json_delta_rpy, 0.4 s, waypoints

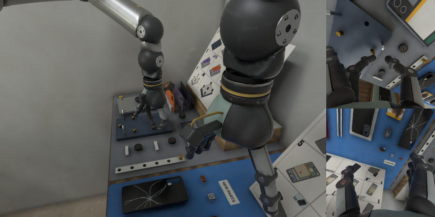R 398 -219 193, 0 0 -100, 0 100 0, 126, tips 0 -75 145, 23 74 147, 0 74 147, -23 74 147. L 468 137 56, -1 -1 -100, 10 -100 0, 20, tips 0 19 145, 23 -102 130, 0 -19 147, -23 -96 135. Base. Camera 188 -349 464, 46 71 -53, 82 -57 -5

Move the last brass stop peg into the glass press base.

{"right": {"position": {"x": 0.2, "y": -1.2, "z": -0.4}, "rotation": {"roll": 0.1, "pitch": 0.0, "yaw": 0.0}, "thumb": {"thumb_x": 0.0, "thumb_y": 0.1, "thumb_z": 0.0}, "index": {"index_x": 0.0, "index_y": -0.1, "index_z": 0.0}, "middle": {"middle_x": 0.0, "middle_y": -0.1, "middle_z": 0.0}, "ring": {"ring_x": 0.0, "ring_y": -0.1, "ring_z": 0.0}}, "left": {"position": {"x": -5.4, "y": -106.7, "z": 10.9}, "rotation": {"roll": 0.0, "pitch": -0.5, "yaw": -21.3}, "grip": 0.17, "thumb": {"thumb_x": 0.0, "thumb_y": 1.0, "thumb_z": 0.0}, "index": {"index_x": 0.0, "index_y": -0.9, "index_z": -0.7}, "middle": {"middle_x": 0.0, "middle_y": -0.4, "middle_z": -0.4}, "ring": {"ring_x": 0.0, "ring_y": -5.6, "ring_z": -5.3}}}
